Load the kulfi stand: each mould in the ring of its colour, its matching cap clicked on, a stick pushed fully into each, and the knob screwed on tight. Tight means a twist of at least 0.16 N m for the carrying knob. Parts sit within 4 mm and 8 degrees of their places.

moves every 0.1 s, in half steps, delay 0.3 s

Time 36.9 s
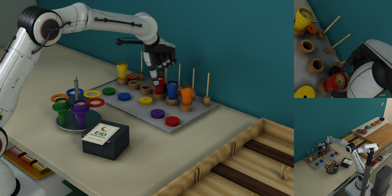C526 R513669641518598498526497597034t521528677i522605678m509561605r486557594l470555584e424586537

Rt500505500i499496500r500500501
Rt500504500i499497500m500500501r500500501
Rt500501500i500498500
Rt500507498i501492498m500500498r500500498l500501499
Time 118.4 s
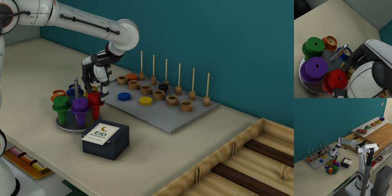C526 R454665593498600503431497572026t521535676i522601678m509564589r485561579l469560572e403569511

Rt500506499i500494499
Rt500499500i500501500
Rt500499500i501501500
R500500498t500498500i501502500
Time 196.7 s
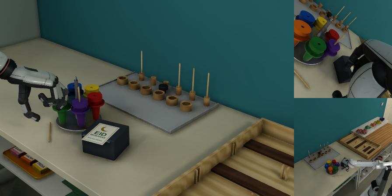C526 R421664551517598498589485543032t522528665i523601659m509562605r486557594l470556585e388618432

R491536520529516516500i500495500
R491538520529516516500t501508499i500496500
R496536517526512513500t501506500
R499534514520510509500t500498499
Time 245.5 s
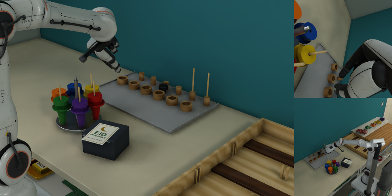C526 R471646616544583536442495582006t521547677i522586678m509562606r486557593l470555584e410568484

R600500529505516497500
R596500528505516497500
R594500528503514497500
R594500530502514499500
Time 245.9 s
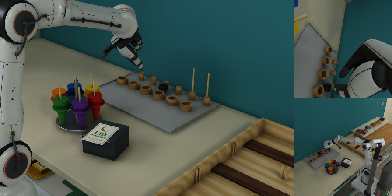C526 R496646624548583530454495588006t521547677i522586678m509562606r486557593l470555584e422571498

R598498529502516499500
R600496529503516497500
R600494529505516497500
R598496529505514497500
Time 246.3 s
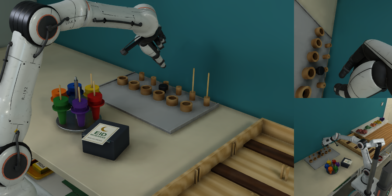C526 R517647630550583525464494593006t521547677i522586678m509562606r486557593l470555584e434578509

R584502525503512497500
R565508518503510497500
R537512509
R512514503503502497500
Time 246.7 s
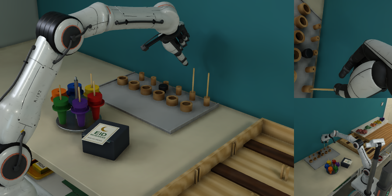C526 R537647636552583520473493596006t521547677i522586678m509562606r486557593l470555584e444586516

R500508500503502497500
R498500500
hold
hold
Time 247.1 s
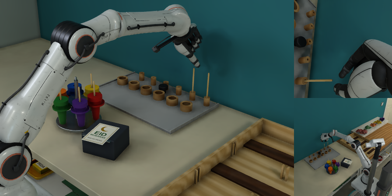C526 R547650638554583518478493597006t521547677i522586678m509562606r486557593l470555584e449592521

hold
hold
R496498499
hold
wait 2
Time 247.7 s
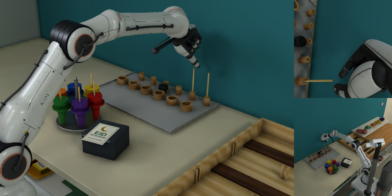C526 R546650638555582518479492597006t521547677i522586678m509562606r486557593l470555584e449592521

R499504496
R498514493
R500528494
R499536496
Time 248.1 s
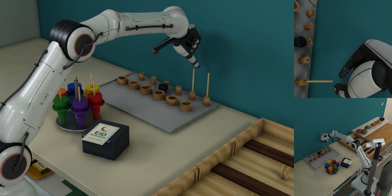C526 R546650638555582519479492597006t521547677i522586678m509562606r486557593l470555584e449592520

R499532498
R499520498
R499506498
hold
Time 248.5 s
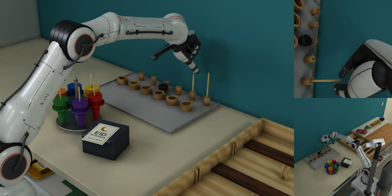C526 R546658638555582518479492597006t521547677i522586678m509562606r486557593l470555584e449592521

hold
R499498498t500503500i500499501
R497500497t500506500i500497501
Ri500496500
Rt500505500i501493500
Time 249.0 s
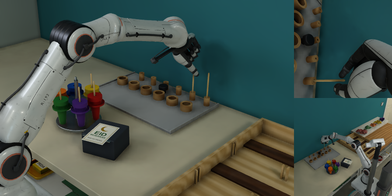C526 R546659638555582519479492597006t521547677i522586678m509562606r486557593l470555584e449592521

Rt500505500i501493500
Rt500505500i501494500
Rt500503500i500495500
Rt501504498i501494498m500500499
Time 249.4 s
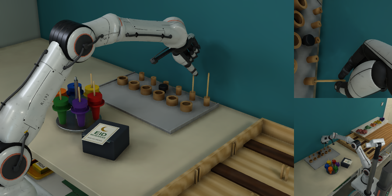C526 R546659638555582519479492597000t521553677i523581679m509562606r486557593l470555584e449592520

Rt501505498i501493497m500499495r500500496l501501497
R499496498l501501496
R499486498i501495498m500500495r500500496
R499474498m500500495r500500496l500500497
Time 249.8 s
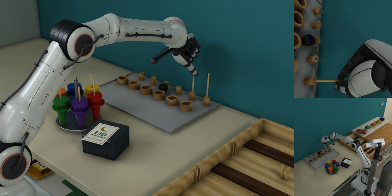C526 R546659638555582519479492597000t521554677i523577679m509562605r486557593l470555584e449592520

R499458498r499500496l500500497
R499450498m500500496r499501496l500501497
R500454498
R499470498m500501497r500502498l500501498
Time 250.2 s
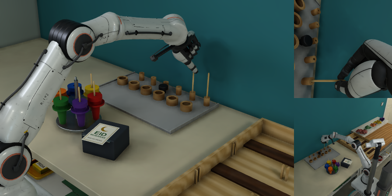C526 R545654637555582519478492597000t521554677i523577678m509562597r486557587l470556579e448591520

R499484498
hold
hold
hold
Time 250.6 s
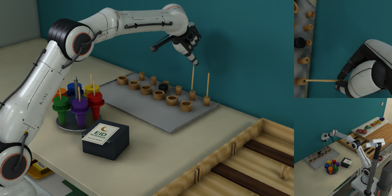C526 R545647637555582518478492597000t521554677i523577678m509563594r486558584l469558576e448590520

R498488500
R496478499
R479462495500496500500
R457454489500494500500
R432462483500492500500
